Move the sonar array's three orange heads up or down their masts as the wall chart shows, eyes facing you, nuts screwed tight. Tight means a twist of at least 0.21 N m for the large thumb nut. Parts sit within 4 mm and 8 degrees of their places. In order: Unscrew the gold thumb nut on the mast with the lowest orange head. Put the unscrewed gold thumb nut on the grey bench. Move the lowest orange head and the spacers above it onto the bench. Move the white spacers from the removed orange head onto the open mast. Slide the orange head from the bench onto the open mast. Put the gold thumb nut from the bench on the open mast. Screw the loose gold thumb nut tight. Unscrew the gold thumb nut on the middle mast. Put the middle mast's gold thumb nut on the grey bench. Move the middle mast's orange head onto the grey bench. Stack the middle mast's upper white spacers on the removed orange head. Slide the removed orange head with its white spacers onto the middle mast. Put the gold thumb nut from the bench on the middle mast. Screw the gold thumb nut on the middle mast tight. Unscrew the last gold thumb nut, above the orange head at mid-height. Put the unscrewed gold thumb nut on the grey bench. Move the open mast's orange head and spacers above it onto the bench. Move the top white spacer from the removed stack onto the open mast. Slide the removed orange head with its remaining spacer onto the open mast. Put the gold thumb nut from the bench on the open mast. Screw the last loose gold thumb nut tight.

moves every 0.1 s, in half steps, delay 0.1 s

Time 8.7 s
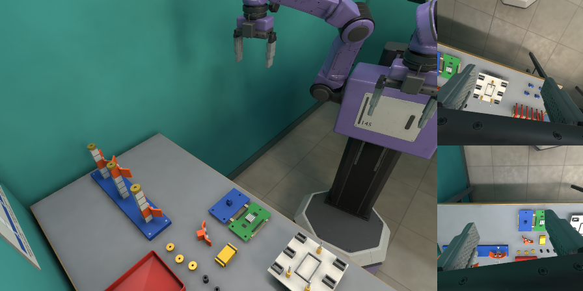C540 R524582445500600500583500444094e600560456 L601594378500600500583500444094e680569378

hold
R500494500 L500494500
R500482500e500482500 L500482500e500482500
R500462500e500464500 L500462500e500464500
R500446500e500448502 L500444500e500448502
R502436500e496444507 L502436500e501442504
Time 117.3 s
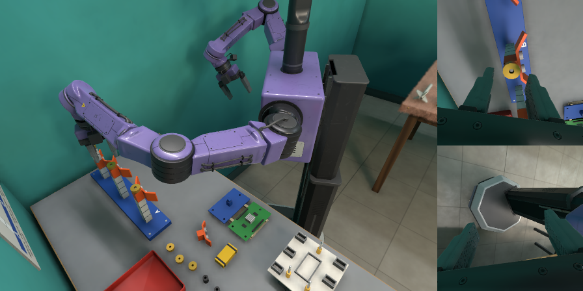C540 R518645510548587490580452465094e554575569 L402637404500600500592500540046e471597356

hold
hold
hold
hold
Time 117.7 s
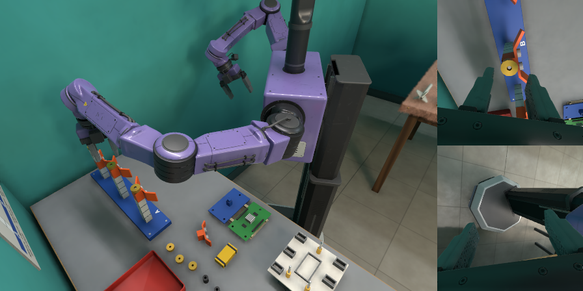C540 R520645510548587490580452465094e553575569 L404637404500600500592500540046e471597356

hold
hold
hold
hold
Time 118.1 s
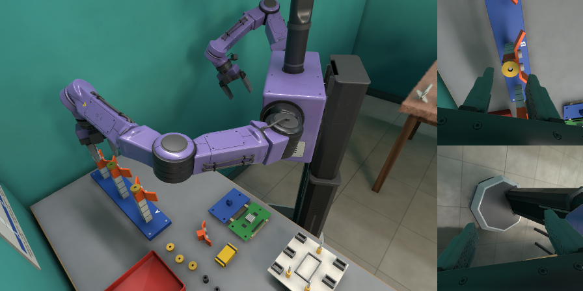C540 R519645510548587490580452465094e553575569 L403637404500600500592500540046e470597356

hold
L500520500
L500536502
L500548502500502500500
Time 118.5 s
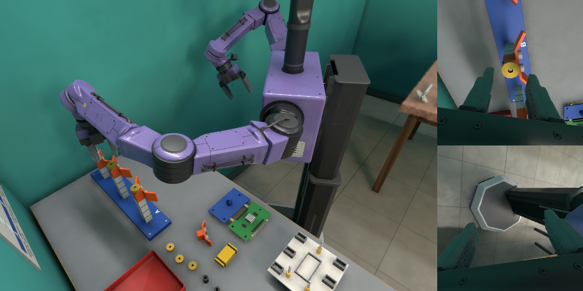C540 R519645510548587490580452465094e553575569 L403638404500600500592500540046e470597356

L498546502
L498538500
L500524500
L500514500
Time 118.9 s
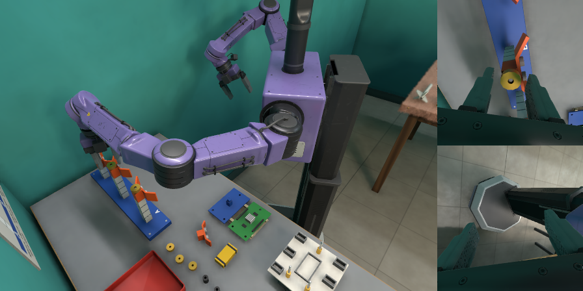C540 R519645510548587490580452465094e553575569 L403646404500600500592500539046e470600355

L500506500500502500460
L500504500500502500460
L500500500500502500462
hold
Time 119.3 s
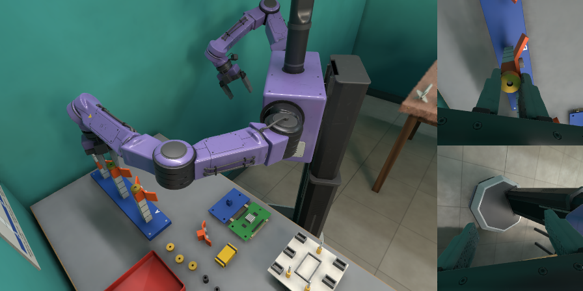C540 R519645510548587490580452465094e553575569 L403647405500600500592500538027e470601355

L498500500500492500500
L498500500500450500500
L498500500500404500500e502484500
L498500500500368500500
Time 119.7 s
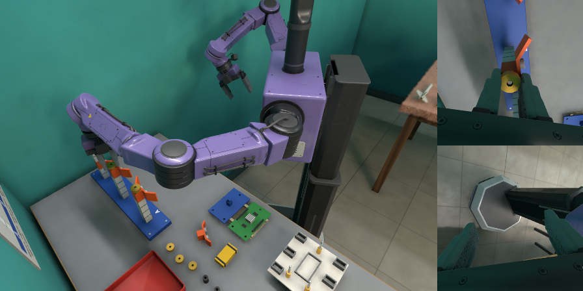C540 R519645510548587490580452465094e553575569 L403647405500600500586500552027e470601355

L498500500500356500500e499480504
L500500500500354500500
L500500502500354500500
L500500502500354500500e503472505
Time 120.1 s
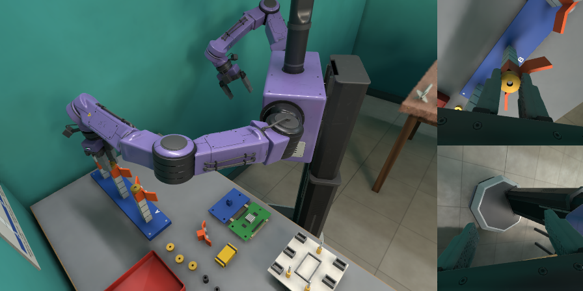C540 R519645510548587490580452465094e553575569 L403647404500600500517500599027e471597355

L500500502500354500500
L499500504500354500500e503476507
L499500504500354500500
L499500506500354500500
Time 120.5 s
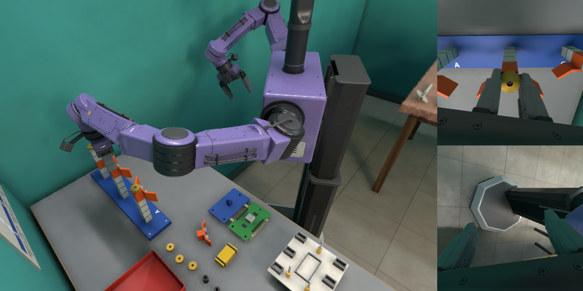C540 R519645509548587490580452465094e553575569 L403647404500600500435500576027e472592356

L499500506500354500500e504470511
L499500506500352500500
L497500506500352500500e504474511
L497500507500354500500
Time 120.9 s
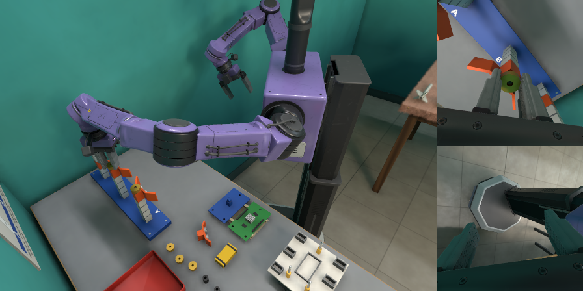C540 R519645509548587490580452465094e553575569 L403647404500600500400500497027e473587357

L497500507502354500500
L495500507502354500500e505470517
L495500507502354500500e505472517
L493500507502354500500e506474520
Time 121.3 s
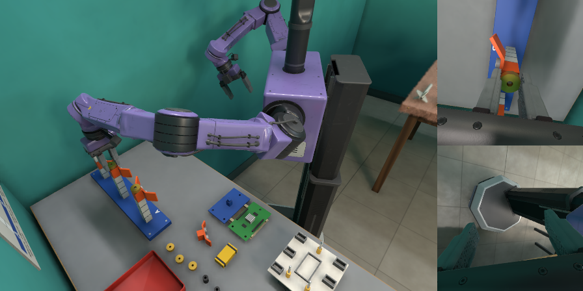C540 R520645509548587490580452465094e553575569 L404647404500600500439500421027e474581360

L493500505502354500500e506470523
L493500505500354502500
L491500504500354502500e507468528
L491500502500354502500e507468530
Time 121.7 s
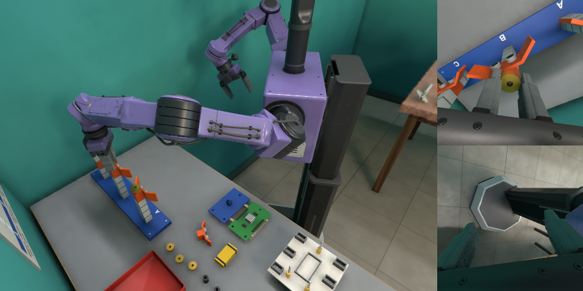C540 R520645510547587490580452465094e553575569 L404647404501600500523500403027e475576363

L491500502500352502500e508470532
L491500502500352502500e509468536
L494500501500362502500e509470536
L494500501500404502500
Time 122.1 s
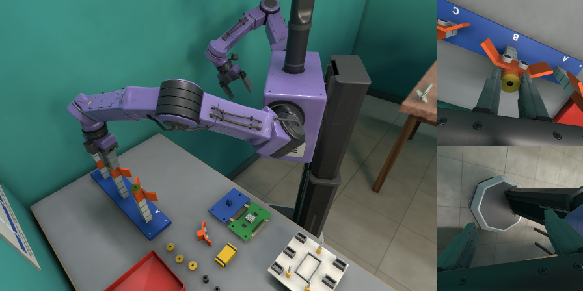C540 R520645510548587490580452465094e553575569 L404647405500600500590500456027e476571369

L494500501500450502500
hold
hold
hold
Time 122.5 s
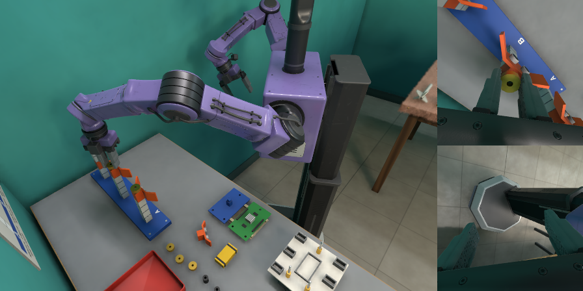C540 R519645510548587490580452465094e553575569 L404647405500600500599500487027e477568372

L498502500500500500500
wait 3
L498500500500500500500
hold
hold
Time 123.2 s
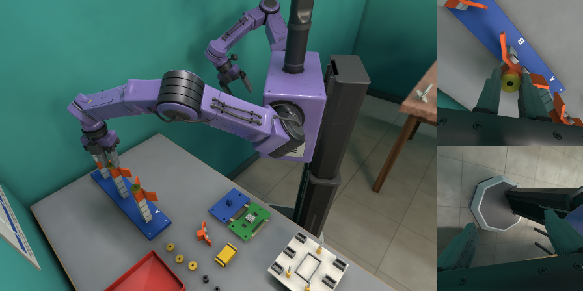C540 R519645510548587490580452465094e553575569 L404647405500600500599500488027e477568372

hold
L498500500500512500511
L498500500500554502500
L496500499500600502500
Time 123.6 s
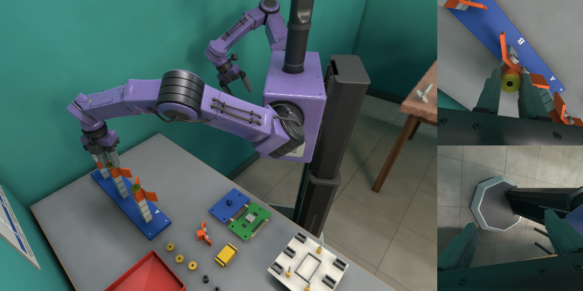C540 R519645510548587490580452465094e553575569 L403647405500600500599500486038e477568372

L498502500500634500500e490530468
L500500500498644500500
L500500500500644500500e488536465
L500500500500644500500
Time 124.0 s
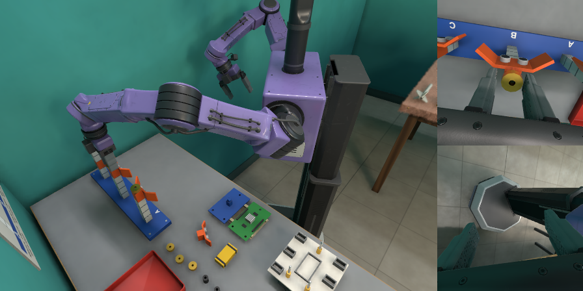C540 R519645510548587490580452465094e553575569 L403647405500600500561500421038e476572368

L500500500500644500500
L500500500500646500500e493534474
L500500500500646500500
L500500498500644500500
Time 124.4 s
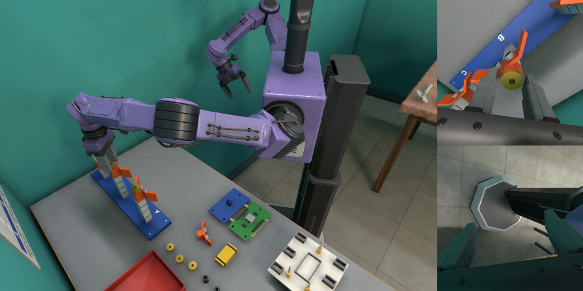C540 R519645510548587490580452465094e553575569 L403647405500600500478500403038e474577363

L500500500500644500500e494532480
L500500500500644500500
L500500500500644500500
L500500500500644500500e494532487
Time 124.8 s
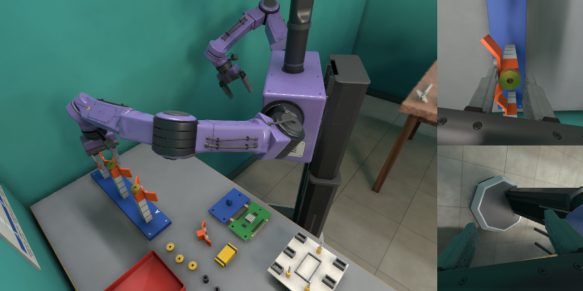C540 R519645510548587490580452465094e553575569 L403647405500600500411500455038e473583359

L500500500500646500500
L500500500500646502500
L500500500500646502500e496528491
L500500500500644500500
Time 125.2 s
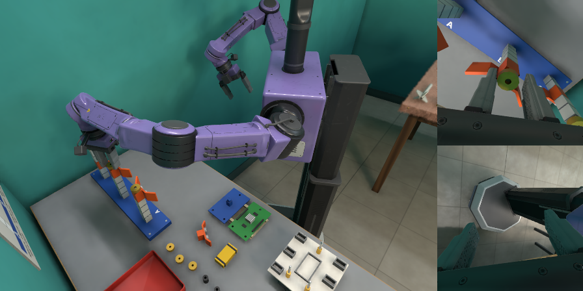C540 R519645510548587490580452465094e553575569 L403647405500600500408500540038e472588357

L500500500500644500500e495532493
L500500500500644500500
L500500500500644500500
L500500500500644500500e497528495
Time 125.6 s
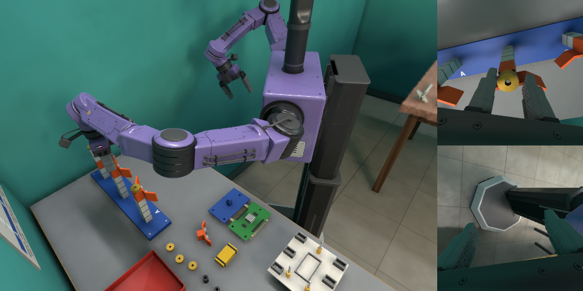C540 R519645510548587490580452465094e553575569 L403647405500600500472500596038e471593356

L500500500500646500500
L500500500500646500500
L500500500500646500500e496528499
L500500500500628500462
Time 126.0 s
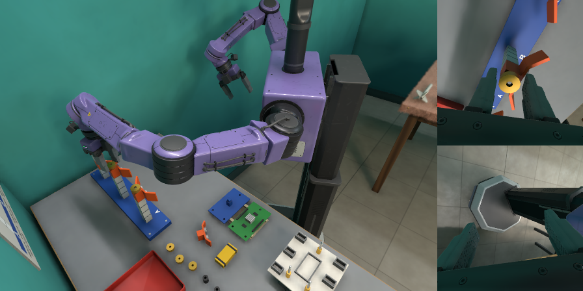C540 R519645510548587490580452465094e553575569 L403647405500600500556500583038e471597355

L500500500500546500500
L500500498500454500500
L500500498500384500500e502480500
L500500498500360500500
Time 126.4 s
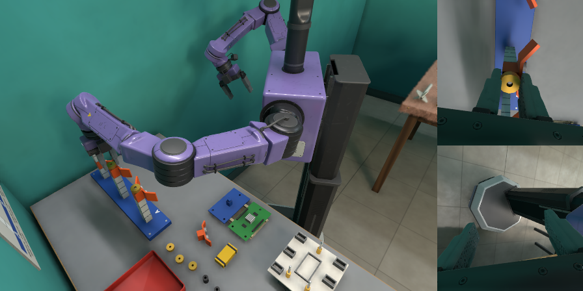C540 R519645510548587490580452465094e553575569 L403647405500600500571500570027e470599355

L500500500500354500500
L502500500500354500500e504474503
L502500502500354500500
L504500503500354500500e504478503
